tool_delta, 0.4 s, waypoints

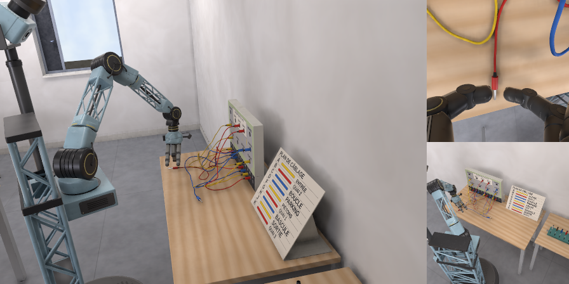R -276 832 1846, -1 99 -16, -3 -16 -99, 16, tips 0 -21 158, 30 124 158, 0 19 160, -30 125 157. Base. Camera 888, -3 37 93, 100 7 0

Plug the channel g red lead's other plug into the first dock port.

R498497545501501497501t500500500i500502499m500499500r500500500 B500500500
